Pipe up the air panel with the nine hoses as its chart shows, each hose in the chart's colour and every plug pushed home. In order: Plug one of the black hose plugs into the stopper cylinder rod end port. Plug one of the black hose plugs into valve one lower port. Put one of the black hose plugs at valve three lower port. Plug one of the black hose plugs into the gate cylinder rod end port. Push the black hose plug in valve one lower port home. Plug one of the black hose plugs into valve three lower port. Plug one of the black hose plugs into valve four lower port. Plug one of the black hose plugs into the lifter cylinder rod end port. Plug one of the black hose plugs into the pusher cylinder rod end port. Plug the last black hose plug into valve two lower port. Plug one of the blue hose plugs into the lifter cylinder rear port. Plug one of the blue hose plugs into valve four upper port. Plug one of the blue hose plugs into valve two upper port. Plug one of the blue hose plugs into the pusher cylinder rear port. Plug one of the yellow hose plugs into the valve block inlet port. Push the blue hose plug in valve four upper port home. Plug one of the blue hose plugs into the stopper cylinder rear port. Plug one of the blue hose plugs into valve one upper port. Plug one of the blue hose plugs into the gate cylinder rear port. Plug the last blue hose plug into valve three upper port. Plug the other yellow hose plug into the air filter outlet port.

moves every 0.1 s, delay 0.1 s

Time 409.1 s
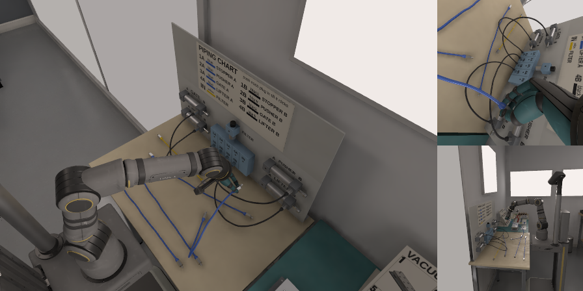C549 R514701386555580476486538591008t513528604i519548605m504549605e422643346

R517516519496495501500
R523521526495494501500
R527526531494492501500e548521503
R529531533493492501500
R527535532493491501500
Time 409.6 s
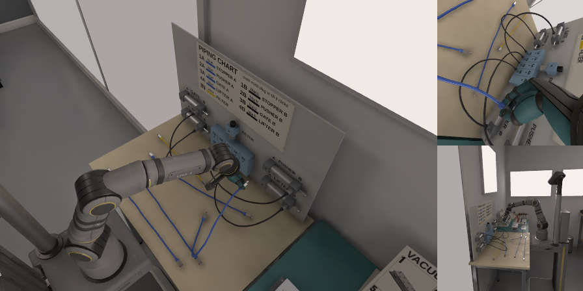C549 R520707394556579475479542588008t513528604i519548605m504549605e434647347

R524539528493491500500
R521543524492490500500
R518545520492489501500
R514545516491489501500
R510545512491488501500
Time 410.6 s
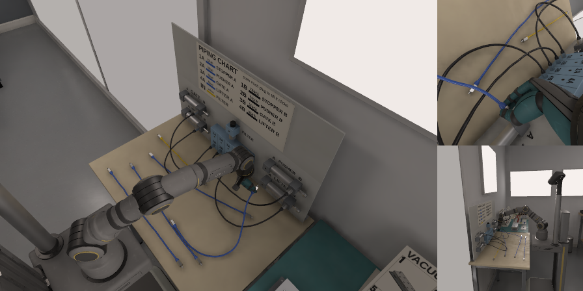C549 R533739408561575474454560565007t513529604i516549606m503549605e459669359

R509510507
R509506507
R507504506
R506502504t502520492
hold
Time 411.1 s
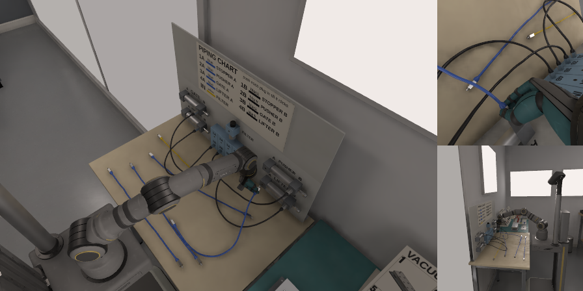C549 R536744411561575474450562561007t513529603i515549606m503549605e462676363

hold
hold
hold
hold
hold
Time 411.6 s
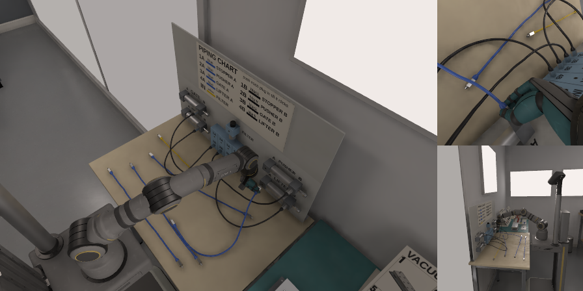C549 R537744411561575474450562561007t513529604i515548606m503549605e462676363

Rt501520492i501487495
hold
hold
hold
hold
hold
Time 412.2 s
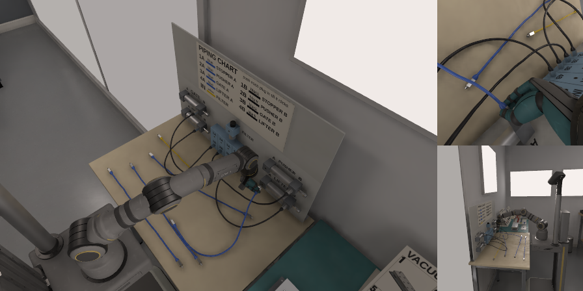C549 R537744411561575474450562561007t513528604i516548606m503549605e462676363

Rt500520492
hold
Rt500518493i501488495
R501500501
R502500502t501517494i501490496m501493497
R503500503t501517494i500491497
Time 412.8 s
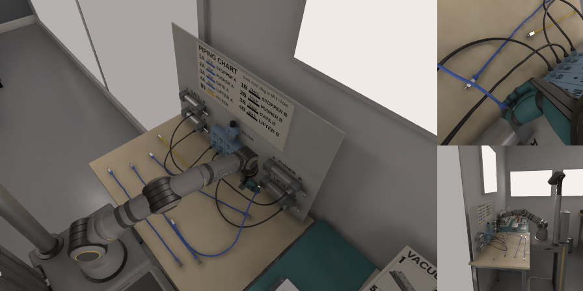C549 R537744411561575474450562561007t511528604i517547605m504549605e462676363

R504499503i499492497m500493497
R504499503t501517494
hold
hold
hold
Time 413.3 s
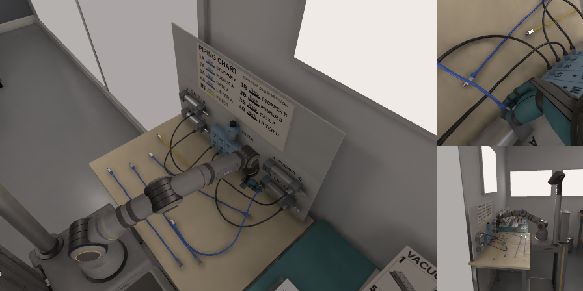C549 R538744412561575474450562561008t511528604i517547605m504550605e463678365

Rt502516494i500492497
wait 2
Rt502514495i500493497
R499500500t501513496i500494498m500494497
hold
R500499500t501512496
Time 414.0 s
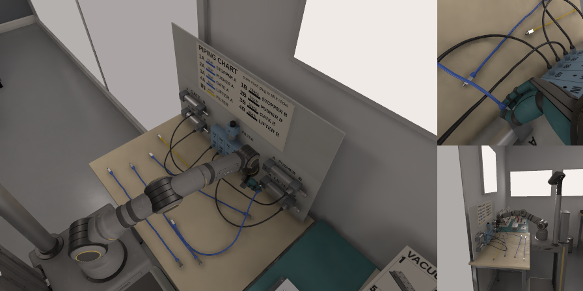C549 R538744413561575474450562561008t511528604i518548605m503550605e463678365

Ri499495498
R501499501t501512496
R501498502
R501497502t501511497
R500496502
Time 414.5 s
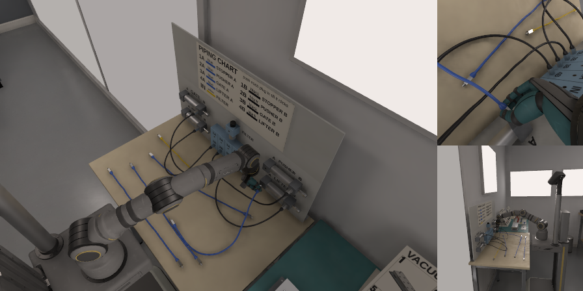C549 R538744413561575474450562561008t512528604i517548605m503550605e463678365

R500496502
R500496502
R499496502
R499495502
R499495502
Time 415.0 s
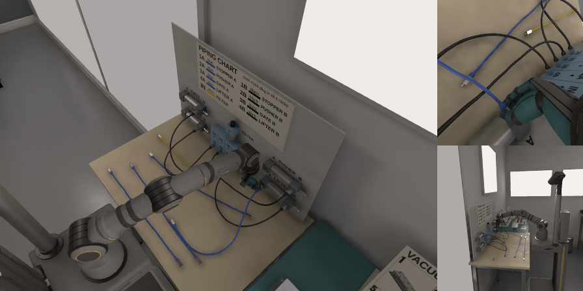C549 R538743413561575474450562561009t512528604i517548605m503550605e463678365

hold
R500496501
hold
hold
hold
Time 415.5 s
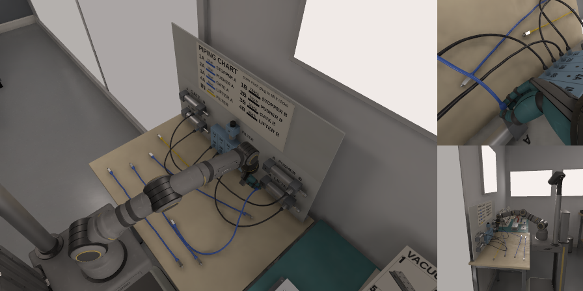C549 R537742414561575474450562561009t511528604i517548605m503550605e462678366

hold
hold
R502500500t502513495i500493497
R503500500t503521491i499487495m501491496
R504500501t504525488i499484493m501490495
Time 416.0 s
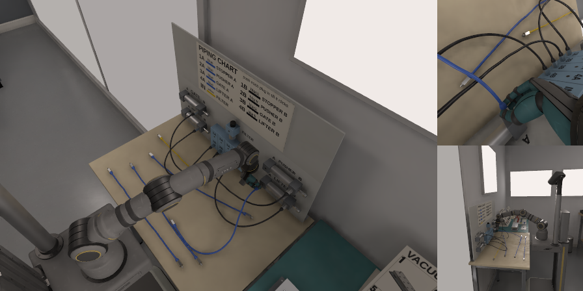C549 R537742414561575474450562561008t512528604i518548605m503549605e462678366

R505499501
R505499501m500489495
R505499501t503523490i498483493
hold
hold
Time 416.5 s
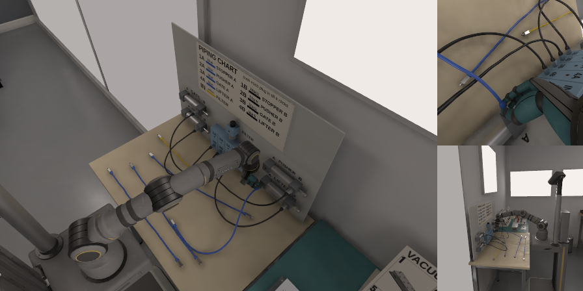C549 R538741414561575474450562561006t513530603i522547606m503550605e463679367

R503500500
hold
Rt502523489i493484492m501487493
hold
hold
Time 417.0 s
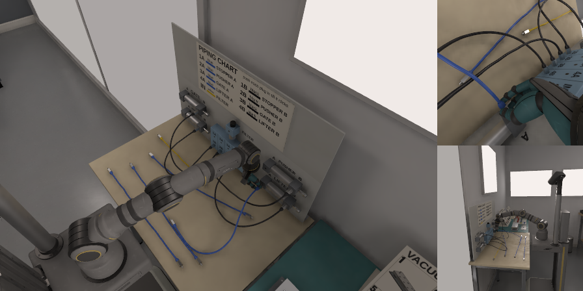C549 R538741415561575474450562561006t514530603i524547605m504551605e463680367

hold
R503501499t503527486i493481490m500486492
R504501500t503530484i493479488m500485491
R505501501t504530484i494478488
R507500501m498486493
R508500502i498479490
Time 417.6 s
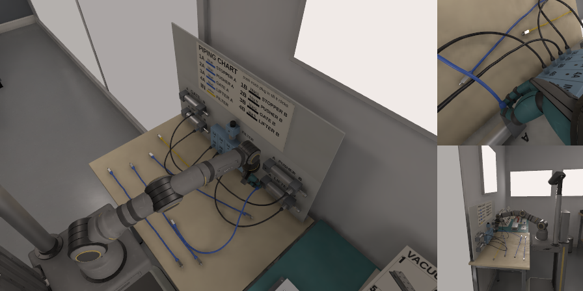C549 R539741415561575474450562561005t512531603i518547605m507550604e463681367

R508499501
R507498501i498478489m500485492
hold
Ri498477488m503483490
Rt505529484m504488494
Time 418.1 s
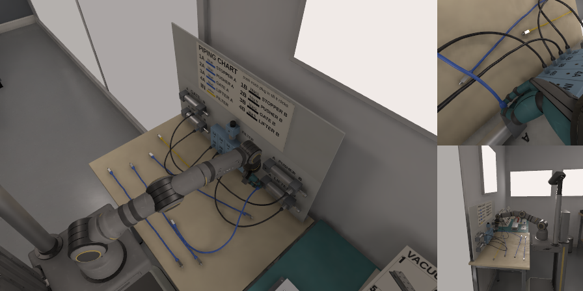C549 R539742415560575474449561560005t513531603i518548606m501551605e463682368

hold
hold
R505499500
R503500499
R502500499
R501500498
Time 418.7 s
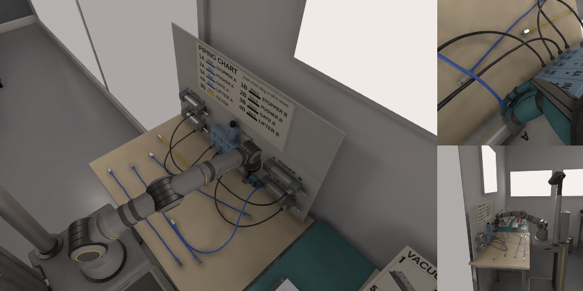C549 R539742415560575474450562561005t513532603i519548606m503551605e463682368

R500500498
R499500497
hold
hold
hold
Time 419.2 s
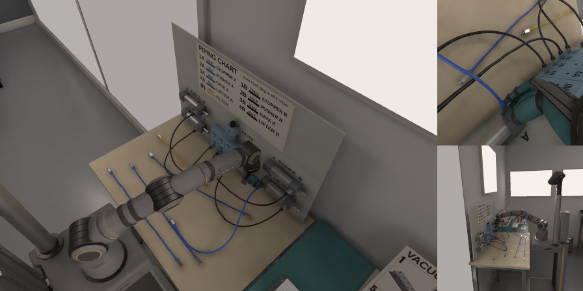C549 R539742415561575474450562561005t512532603i518548606m502551605e463679367

hold
R500500498t505522490i498482492m501490496
R501500499t502508498i499494498m501497499
Rt500499500i499501500m500501500
Ri498502500
R499499499t500499500i499502500m499502500
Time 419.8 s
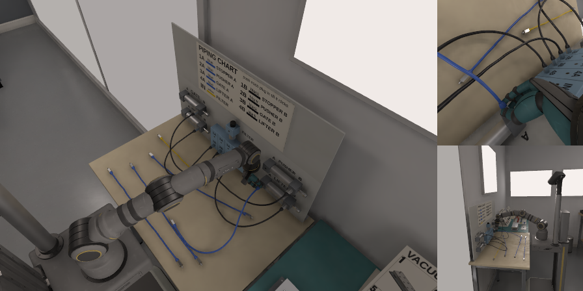C549 R539741415561575474450562561008t511530603i519550606m503552606e463680367

R497497500t500498500i500502500m500503500
R494493501t500494500i499506499m500506500
R490490502t501494501i499506499m501505500
R486486503i499504500m501501500
R483484502i500501500
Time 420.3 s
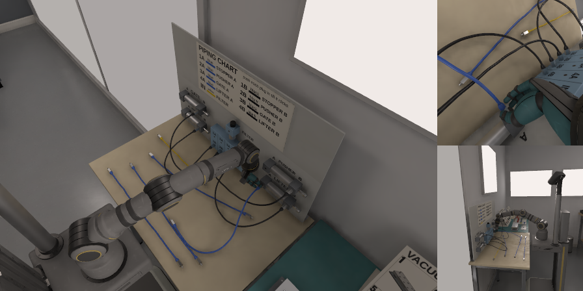C549 R537740415561575474451562561018t511525603i518555605m502557606e462678366

R480481501500498501500
R479480499500496502500
R484484498
hold
hold
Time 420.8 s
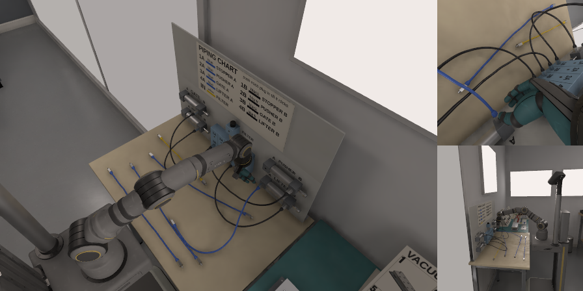C549 R529733415561575476448561559020t512523604i518556605m503556606e457669363

R499499500
hold
hold
R489491496499495503500
R478482491498490506500
R468474486497485508500
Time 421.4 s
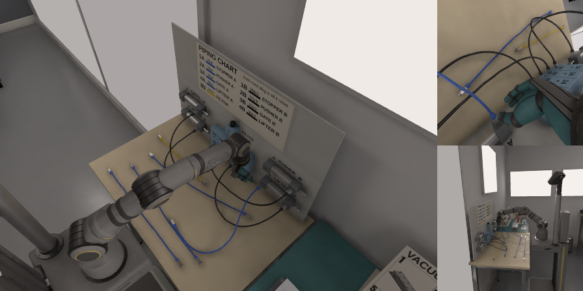C549 R527731415560576477445561558020t512523604i518556605m503556606e457668363

R464472484497482510500
R462472483497481511500
R461474482496481511500
R461480482496480511500
R461489483496480511500
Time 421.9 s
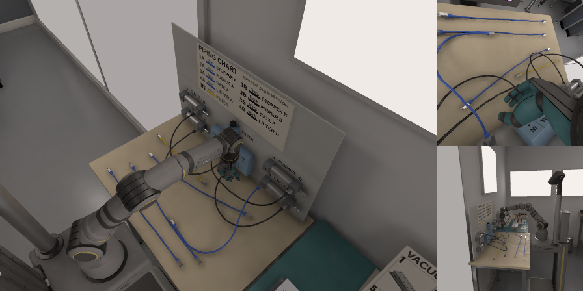C549 R513721408554583488426554539020t512523604i518556605m503556605e451659356

R462500483496480512500
R462509483496480512500
R463516483497480512500
R463520482497480512500
R463522482497480511500
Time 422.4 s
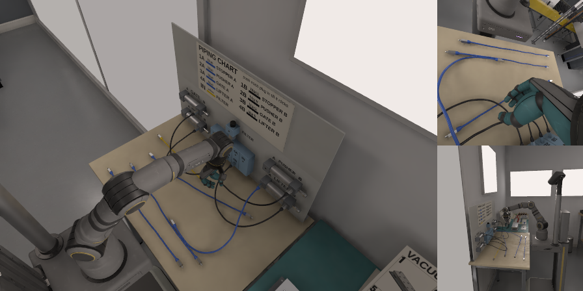C549 R496723401542591498410542511020t512523604i518556605m503556606e445653350

R463523482496480511500
R463522483496480511500
R464522483496480512500
R464522483496480512500e499499494
R464522483497480511500
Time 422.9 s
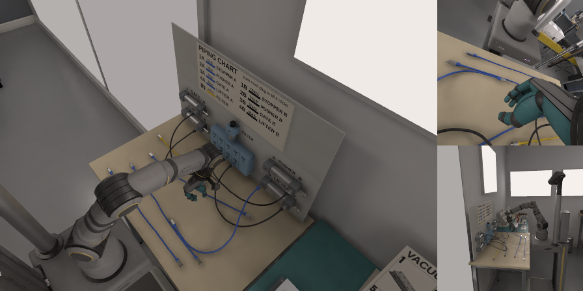C549 R480733394528596503405528483020t512523604i518556605m503556606e442652348

R464522483497480511500
R465522484497481511500
R467523485497482510500
R470524487497483509500
R474525489497485508500
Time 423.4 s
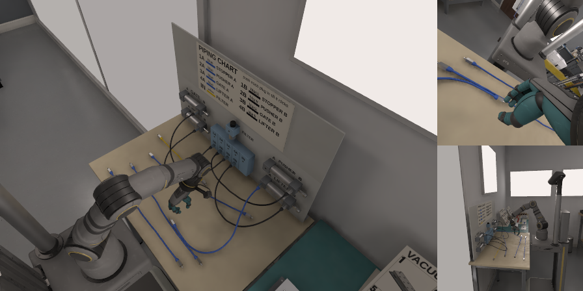C549 R467741388514599504410515460020t512523604i518556605m503556606e442651347

R478525491497488507500
R483524494498490506500
R487521496499492505500
R491516497
R494511498499497502500
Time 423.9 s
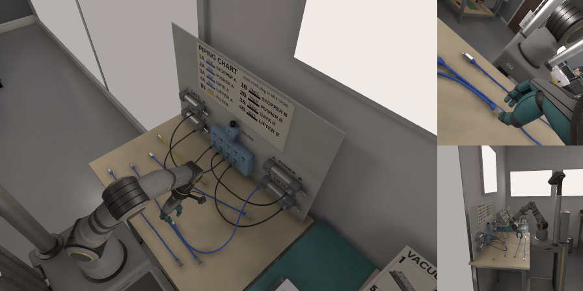C549 R459751385505600503416506446020t512523604i518556605m503556606e446654348

R497506498499498501500
R499503499
hold
hold
R500500500
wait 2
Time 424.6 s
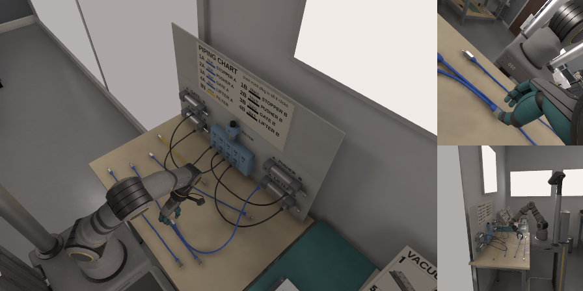C549 R458753385504600502417504444020t512523604i518556605m503556606e448656348

R500502500
R500504500
R500509499
R499512499
R499513499500499500500
R500513499
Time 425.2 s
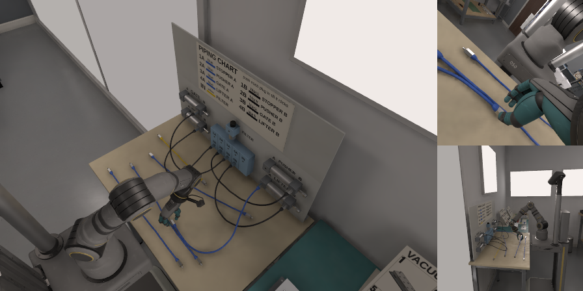C549 R458756384504600502417504444020t512523604i518556605m503556606e449657348

R502510501
R504507502
R506504504
R507502505
R509501506
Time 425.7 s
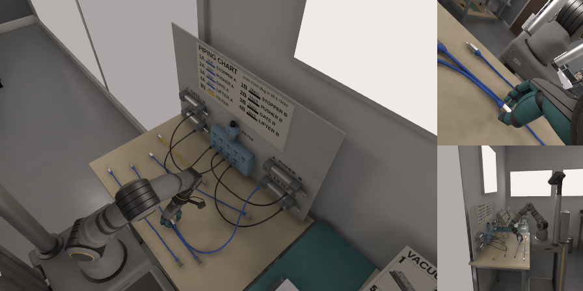C549 R459759385504600502418504443020t512523604i518556605m503556606e452659349

R509500506
R508500505
R506500504
R504500502
hold
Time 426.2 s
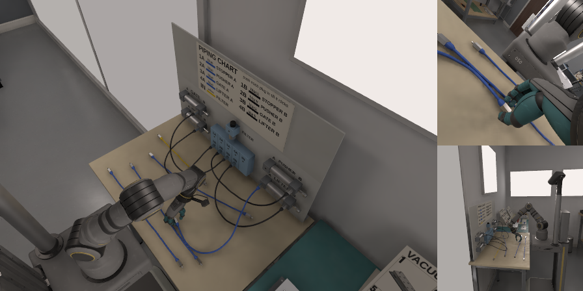C549 R462760387504600502418504443020t512523604i518556605m503556606e454661351

hold
hold
hold
R500501500500506500500
R499502499500512500500
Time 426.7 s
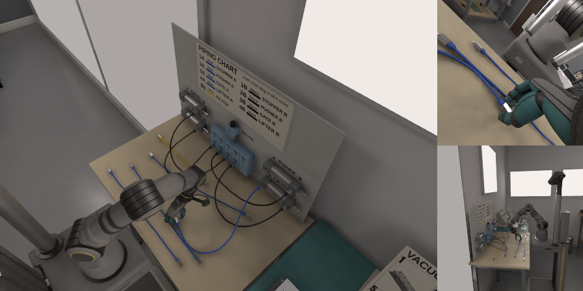C549 R462760387504600502418504443020t512523604i518556605m503556606e454661351

R499504498500517500500
R499504498500517500500
R499504498500513500500
R500504499
hold
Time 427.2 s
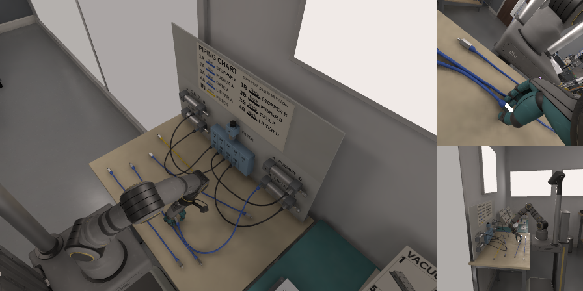C549 R461761387504600501408504460020t512523604i518556605m503556605e454661349

hold
R500502500501501500500
Rt501505500i500495500m500495500
hold
Rm500495500
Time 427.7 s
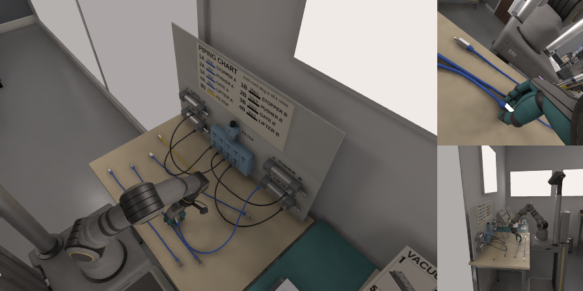C549 R461761387504600502407504462016t512525604i518554605m503554605e454661348

R502502501i500494500
Rt500499500m500500499
Ri500493500
Ri499491499
Ri499491499
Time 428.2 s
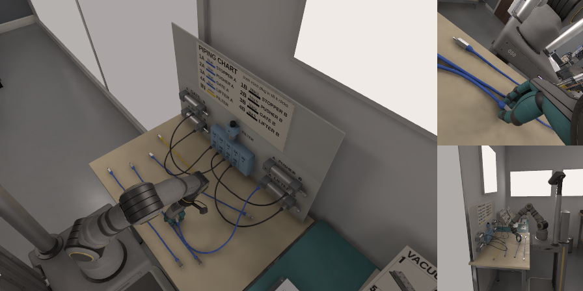C549 R461761387504600502407504463014t513525605i518551607m503552605e454661348

Rt500504499i499494498
Rt501510498i499493497m500498500
Rt501515496i499490495m500496499
Rt502514496i499489496
Rt502513496i499488496m501496499
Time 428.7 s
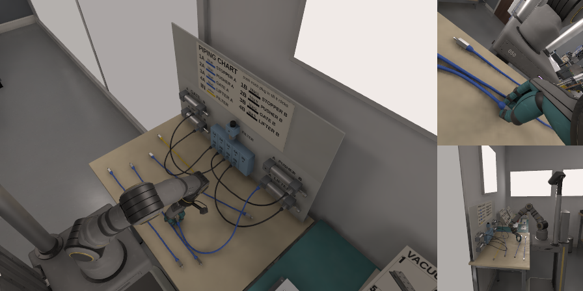C549 R461761387504600502407504463010t512527604i517549606m503551605e454661348

hold
R501501501
R501500501
R501498501
R501497500
R501495500
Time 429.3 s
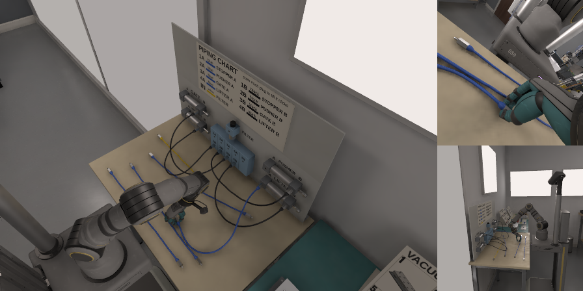C549 R461761387504600502407505462009t512527604i517548606m504550605e454661348

R501494500
R501493501
R502493502
R502491504
R503491505
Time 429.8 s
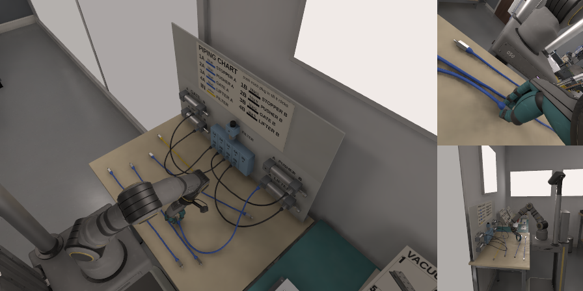C549 R462759387504600502407505462009t512527604i517548606m504550605e453660348

R502492504
R502495503
hold
hold
hold
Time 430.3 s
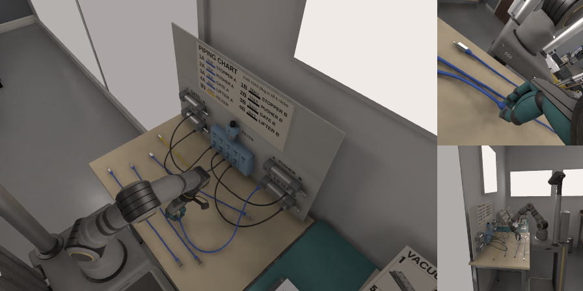C549 R462756389504600502407505462009t512527604i517548606m504550605e452659348

hold
R501497502500501499500t503520493i500485494m500495498
R502493505500503498500t503521492i500484493m500494497
R504487511501507497500t503522491i499483493m500493497
R505481517502511495500
R507475522503515493500t503522491i498485494
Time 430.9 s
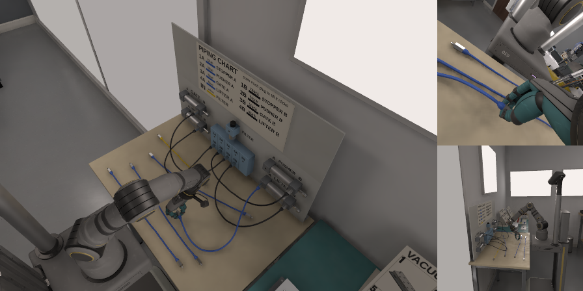C549 R463754391507600502406507466008t512528604i517548606m504550605e451659349

R508470526503518492500i502482492
R509467528504520491500i502481492
R509467529504521491500
R511470529504521491500
R514473529504520491500i499483493
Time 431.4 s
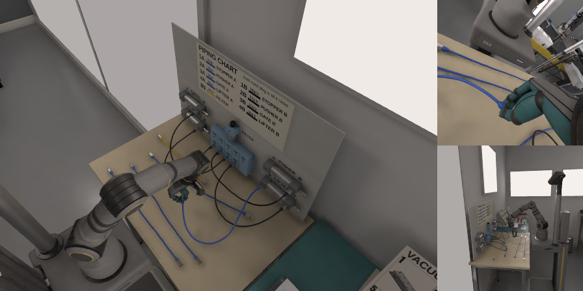C549 R467742401519598504402519492008t513528604i518547606m504549605e445653349

R518477528504520491500i498485494
R522481528504520491500
R525484527504520491500i500483493
R527487527504521490500
R528488526504521490500
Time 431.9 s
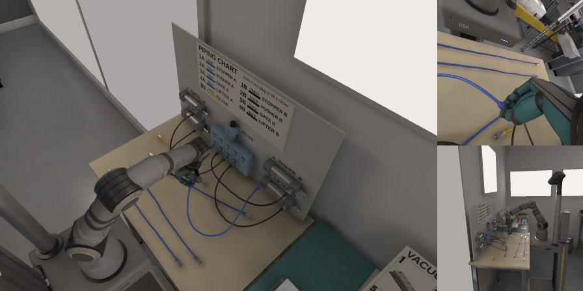C549 R476733414533594501408532523008t512528604i516548606m504549605e442652352

R528489527504520490500
R528489526504520490500
R527489526504519491500
R528491525504519491500
R530494525504518491500
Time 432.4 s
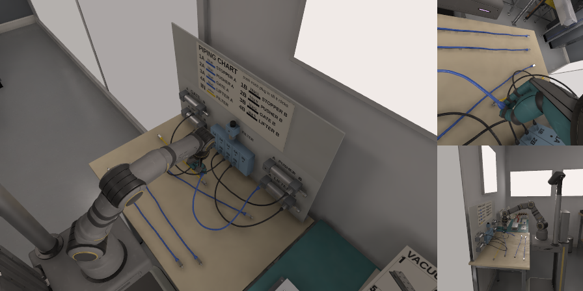C549 R487729424545589494423541549008t512528604i516548606m504549605e443653357

R531499524504517491500
R533504523503516492500
R533508522503514493500
R533511521503512494500
R530511518502510495500
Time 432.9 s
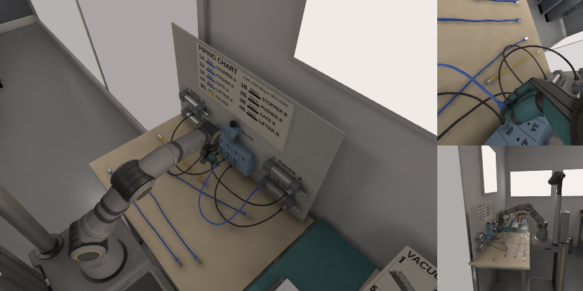C549 R500730434551585488440546566008t512528604i516548606m504549605e448659364

R527511516502508496500
R522508514501505497500
R517507512501503498500
R513505510
R510504508
